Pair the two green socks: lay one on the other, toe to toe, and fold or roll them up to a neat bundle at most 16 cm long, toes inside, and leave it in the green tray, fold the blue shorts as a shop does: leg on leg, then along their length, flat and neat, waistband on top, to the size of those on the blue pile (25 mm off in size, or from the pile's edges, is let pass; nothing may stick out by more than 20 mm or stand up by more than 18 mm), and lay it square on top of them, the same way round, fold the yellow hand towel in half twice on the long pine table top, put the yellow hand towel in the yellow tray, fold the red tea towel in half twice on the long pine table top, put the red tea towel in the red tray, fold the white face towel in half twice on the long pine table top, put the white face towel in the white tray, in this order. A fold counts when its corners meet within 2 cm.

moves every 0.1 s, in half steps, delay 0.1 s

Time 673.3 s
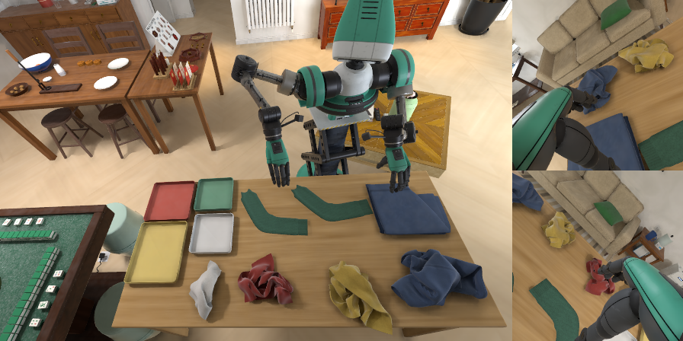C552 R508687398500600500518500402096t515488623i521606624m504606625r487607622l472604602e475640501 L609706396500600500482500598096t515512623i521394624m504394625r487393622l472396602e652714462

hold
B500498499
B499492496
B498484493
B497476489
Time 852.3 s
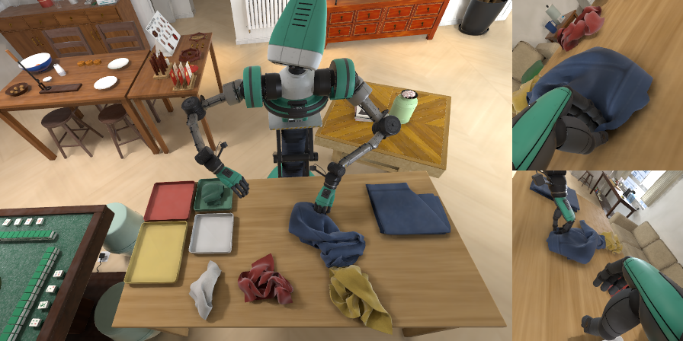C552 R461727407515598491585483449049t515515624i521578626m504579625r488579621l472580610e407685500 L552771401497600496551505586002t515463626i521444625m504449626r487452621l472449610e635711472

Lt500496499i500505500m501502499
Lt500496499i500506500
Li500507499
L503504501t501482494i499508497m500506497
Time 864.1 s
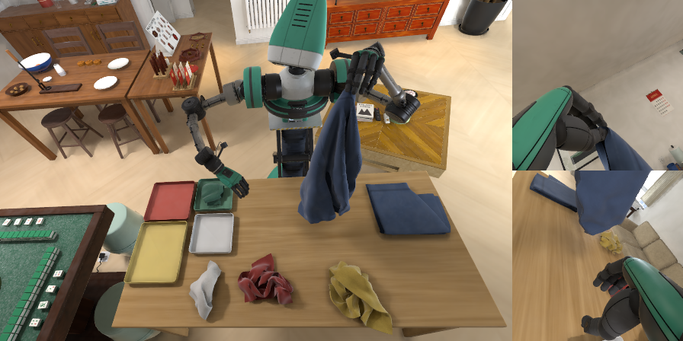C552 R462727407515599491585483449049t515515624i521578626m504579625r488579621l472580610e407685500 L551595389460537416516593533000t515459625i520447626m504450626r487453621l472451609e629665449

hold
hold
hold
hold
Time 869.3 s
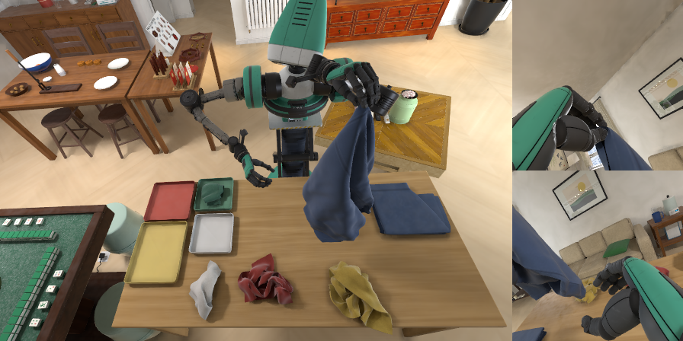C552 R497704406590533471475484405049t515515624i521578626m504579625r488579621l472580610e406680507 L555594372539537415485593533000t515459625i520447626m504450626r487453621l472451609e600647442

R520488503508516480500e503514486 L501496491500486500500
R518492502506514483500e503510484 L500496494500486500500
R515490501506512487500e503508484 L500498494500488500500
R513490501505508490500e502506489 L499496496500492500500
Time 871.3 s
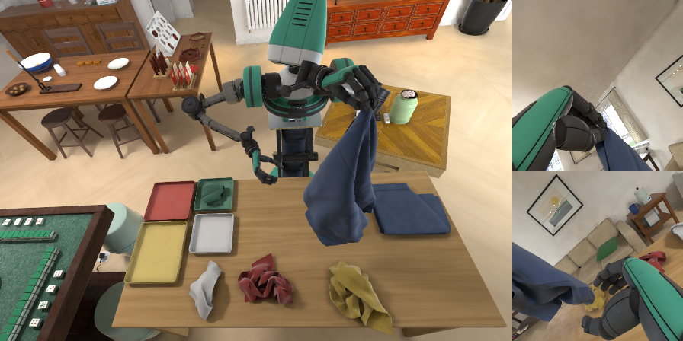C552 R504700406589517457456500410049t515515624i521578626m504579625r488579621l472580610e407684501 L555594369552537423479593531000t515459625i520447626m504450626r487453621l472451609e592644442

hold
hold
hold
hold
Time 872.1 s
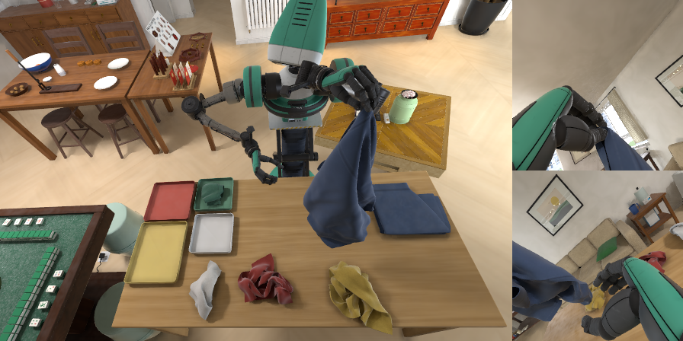C552 R504700406589517457456500410049t515515624i521578626m504579625r488579621l472580610e407684501 L555594369552537423479593531000t515459625i520447626m504450626r487453621l472451609e592644442

hold
hold
hold
hold
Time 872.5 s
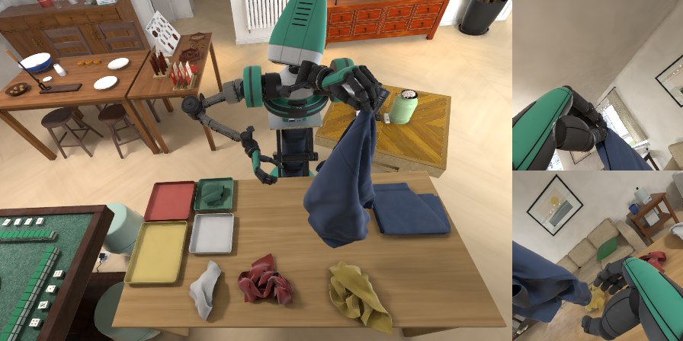C552 R504700406589517457456500410049t515515624i521578626m504579625r488579621l472580610e407684501 L555594369552537423479593531000t515459625i520447626m504450626r487453621l472451609e592644442

hold
hold
hold
hold
hold
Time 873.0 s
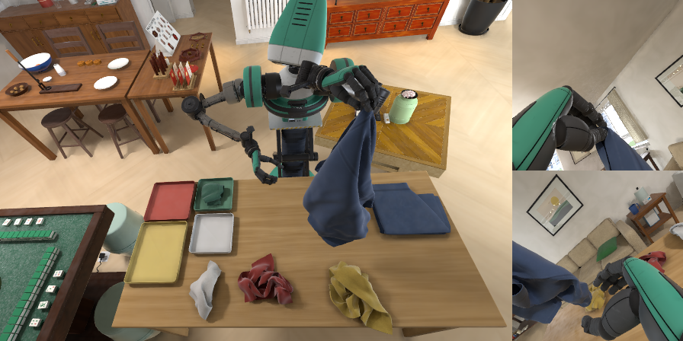C552 R504700406589517457456500410049t515515624i521578626m504579625r488579621l472580610e407684501 L555594369552537423479593531000t515459625i520447626m504450626r487453621l472451609e592644442

hold
hold
hold
hold
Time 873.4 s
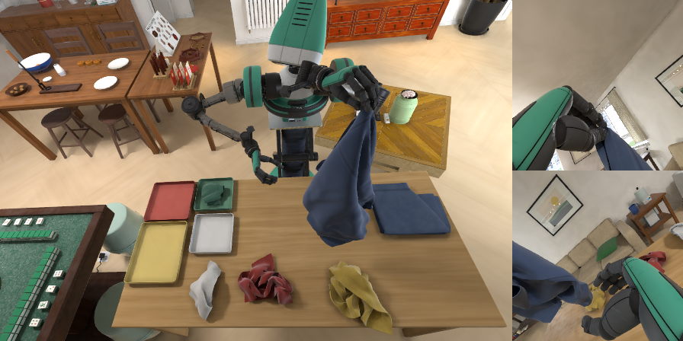C552 R504700406589517457456500410049t515515624i521578626m504579625r488579621l472580610e407684501 L555594369552537423479593531000t515459625i520447626m504450626r487453621l472451609e592644442

hold
hold
hold
hold
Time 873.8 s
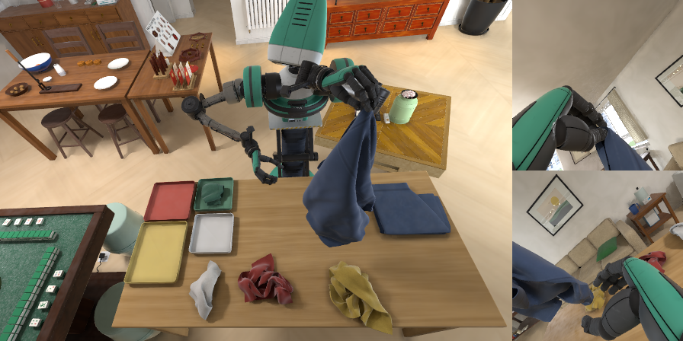C552 R504700406589517457456500410049t515515624i521578626m504579625r488579621l472580610e407684501 L555594369552537423479593531000t515459625i520447626m504450626r487453621l472451609e592644442

hold
hold
hold
hold
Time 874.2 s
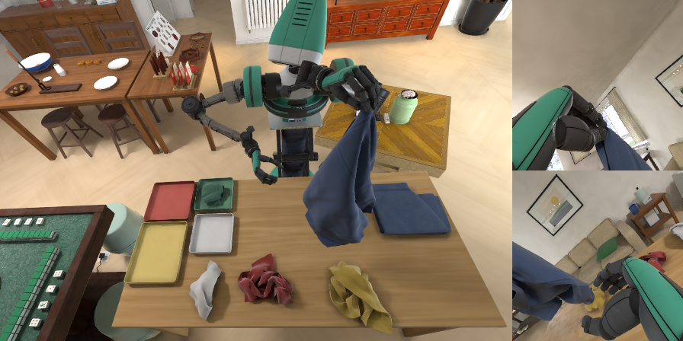C552 R504700406589517457456500410049t515515624i521578626m504579625r488579621l472580610e407684501 L555594369552537423479593531000t515459625i520447626m504450626r487453621l472451609e592644442

hold
hold
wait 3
R503496501500498500500
R508490504497496497500
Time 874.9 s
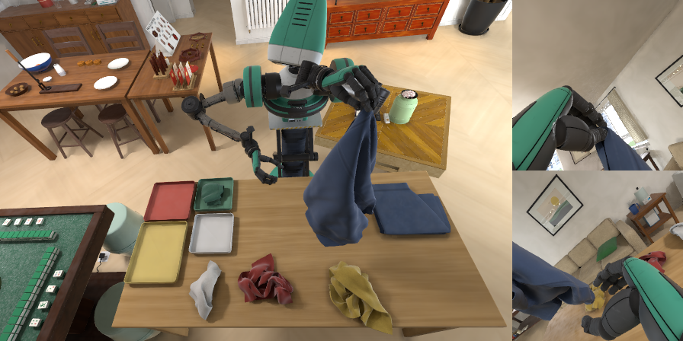C552 R504700406589517457456500410049t515515624i521578626m504579625r488579621l472580610e407684501 L555594369552537423479593531000t515459625i520447626m504450626r487453621l472451609e592644442

R518478508493490492500
R530468512491484488500
R540460517490480485500e504510488
R548454527487474483500e505512485
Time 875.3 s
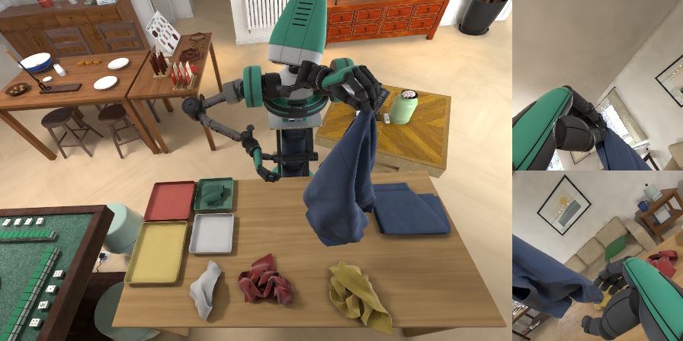C552 R508696408592511463463498407049t515515624i521578626m504579625r488579621l472580610e407686501 L555594369552537423479593531000t515459625i520447626m504450626r487453621l472451609e592644442

R556448537486468484500e506516483
R562450545488462485500e508520480
R565454553489456489500e511520477
R565462561492452495500e514520475
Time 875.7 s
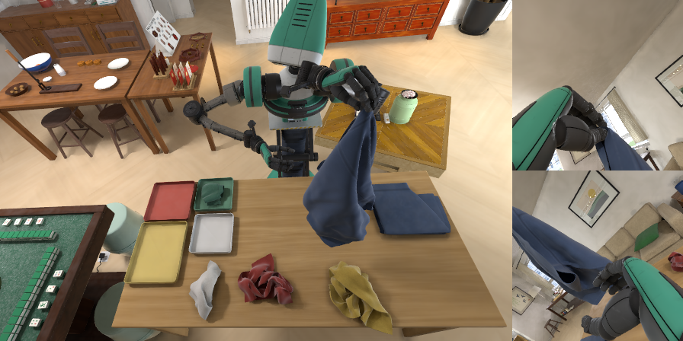C552 R520685416599498484484493402049t515515624i521578626m504579625r488579621l472580610e409689497 L555594369552537423479593531000t515459625i520447626m504450626r487453621l472451609e592644442

R565474565494452502500e515520473
R563490566499454509500e518522468
R559506561503458518500e519522465
R551520551504466528500e520520463
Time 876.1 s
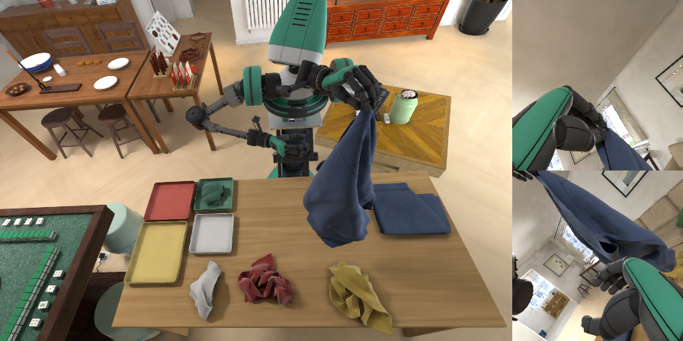C552 R533680431598498518518489402049t515515624i521578626m504579625r488579621l472580610e412693491 L555594369552537423479593531000t515459625i520447626m504450626r487453621l472451609e592644442

R543534535505476537500e523516459
R534540517506488540500e524514457
R526540495505500543500e526508456
R516538475505514543500e527506458
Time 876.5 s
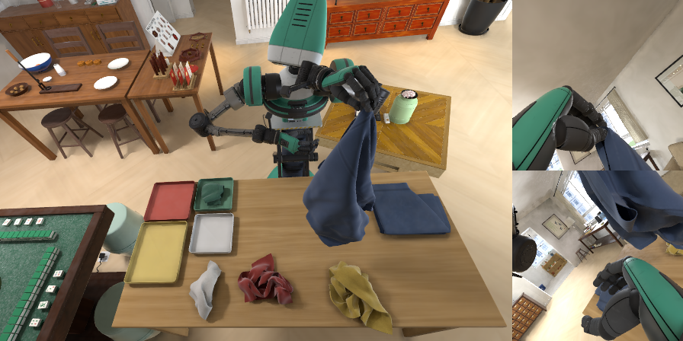C552 R543687439591519537537500407049t515515624i521578626m504579625r488579621l472580610e416697482 L555594369552537423479593531000t515459625i520447626m504450626r487453621l472451609e592644442

R507528457503526537500e527502458
R500516442501538532500e527500458
R494502432496546525500e529498457
R487484426493552515500e528494462
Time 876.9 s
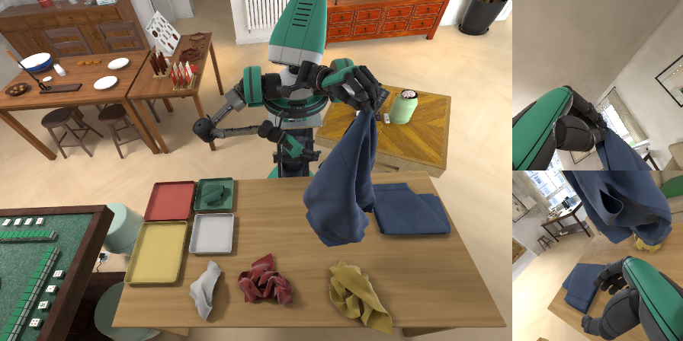C552 R545695430587543523519512403049t515515624i521578626m504579625r488579621l472580610e422698473 L555594369552537423479593531000t515459625i520447626m504450626r487453621l472451609e592644442

R481470426491554505500e527494464
R479458433489552498500e526494467
R476452441486550492500e525494469
R475446450487546488500e523492475
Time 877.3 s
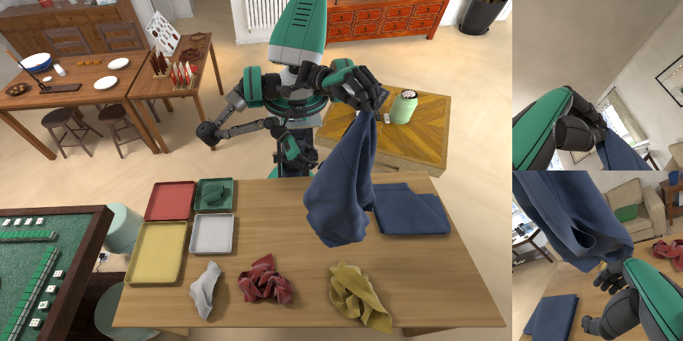C552 R541689413587548487481507402049t515515624i521578626m504579625r488579621l472580610e427696466 L555594369552537423479593531000t515459625i520447626m504450626r487453621l472451609e592644442

R477446462486538486500e519494478
R481450471488532485500e516494481
R484460480489526487500e513496484
R489470487491518488500e509496490
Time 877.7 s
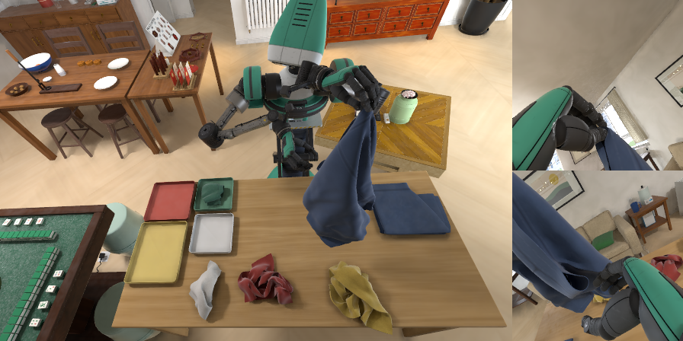C552 R535678403582538458454501411049t515515624i521578626m504579625r488579621l472580610e432695461 L555594369552537423479593531000t515459625i520447626m504450626r487453621l472451609e592644442

R493482494495510493500
R497492497497504497500
R498498501
hold
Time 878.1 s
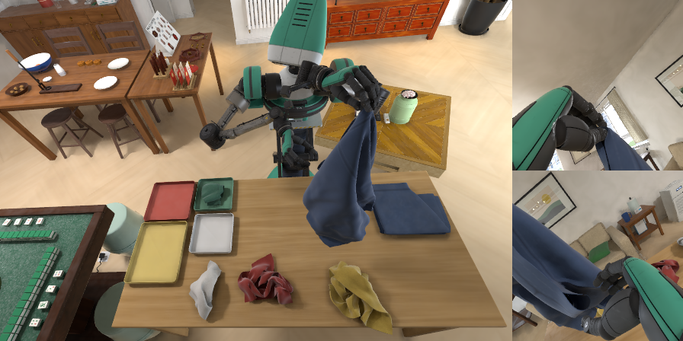C552 R534673400580531449446500416049t515515624i521578626m504579625r488579621l472580610e433694459 L555594369552537423479593531000t515459625i520447626m504450626r487453621l472451609e592644442

hold
hold
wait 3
R502500499t500499500i500502500m500501500r500502500l500502500
R503502497t500493500i500508500m500507500r500507500l500508500
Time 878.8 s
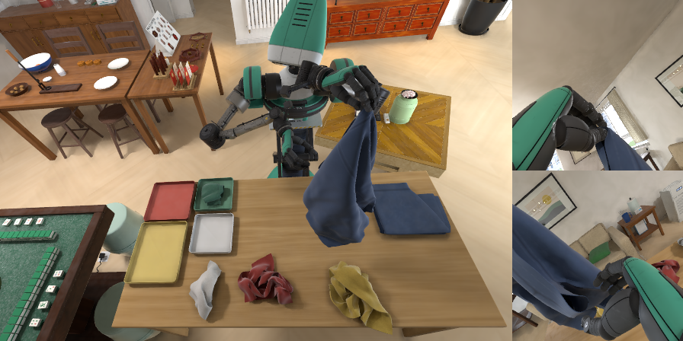C552 R534674400580531449446500416049t515515624i521578626m504579625r488579621l472580610e433694460 L555594369552537423479593531000t515459625i520447626m504450626r487453621l472451609e592644442

R507504491t500491500i500509500m500509500r500509500l501507500
R512508487
R515510484l500502499
R517512483t500499500
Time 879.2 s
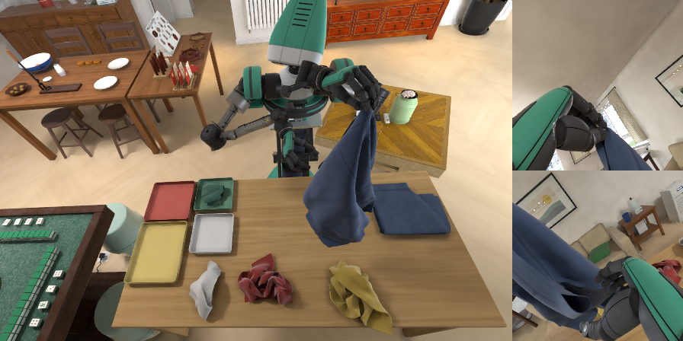C552 R535675399580531449446500416064t515507624i521586626m504587625r488587621l473588610e434695459 L555594369552537423479593531000t515459625i520447626m504450626r487453621l472451609e592644442

R519512482
R522512483l500501500
R522510483
R522510485
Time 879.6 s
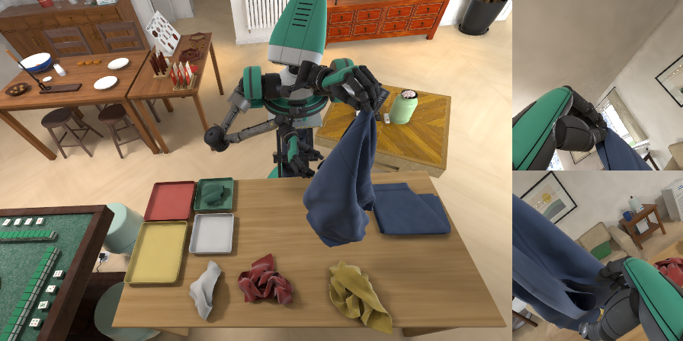C552 R539677395580531449446500416066t515506624i521587626m504588625r488588621l472590609e438697457 L555594369552537423479593531000t515459625i520447626m504450626r487453621l472451609e592644442

R523508487e520500486
R523508487e520498486
R521506488
R518504491
